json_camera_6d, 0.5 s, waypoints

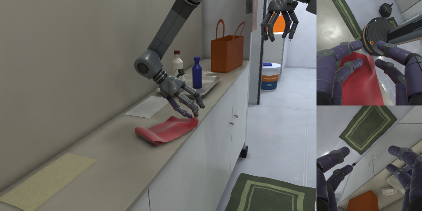R 559 -322 1280, 7 93 36, -95 17 -26, 79, tips 22 -49 176, 22 49 176, -22 49 176, -22 -49 176. L 146 18 1096, 71 67 20, 39 -15 -91, 27, tips 22 23 176, 22 -23 176, -22 -23 175, -22 23 175. Camera 1320, -7 -93 -36
{"right": {"position": [0.559, -0.322, 1.280], "rotation": [0.307, 0.323, -0.895, -0.949, 0.169, -0.265], "gripper": 0.079, "thumb": [0.022, -0.049, 0.176], "index": [0.022, 0.049, 0.176], "middle": [-0.022, 0.049, 0.176], "ring": [-0.022, -0.049, 0.176]}, "left": {"position": [0.146, 0.018, 1.096], "rotation": [0.579, -0.725, 0.373, 0.393, -0.153, -0.907], "gripper": 0.027, "thumb": [0.022, 0.023, 0.176], "index": [0.022, -0.023, 0.176], "middle": [-0.022, -0.023, 0.175], "ring": [-0.022, 0.023, 0.175]}}

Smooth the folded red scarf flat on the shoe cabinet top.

{"right": {"position": [0.559, -0.322, 1.280], "rotation": [0.307, 0.323, -0.895, -0.949, 0.169, -0.265], "gripper": 0.080, "thumb": [0.022, -0.050, 0.176], "index": [0.022, 0.050, 0.176], "middle": [-0.022, 0.050, 0.176], "ring": [-0.022, -0.050, 0.176]}, "left": {"position": [0.140, 0.000, 1.099], "rotation": [0.580, -0.724, 0.374, 0.511, -0.034, -0.859], "gripper": 0.011, "thumb": [0.022, 0.018, 0.175], "index": [0.022, -0.017, 0.175], "middle": [-0.022, -0.017, 0.175], "ring": [-0.022, 0.017, 0.175]}}
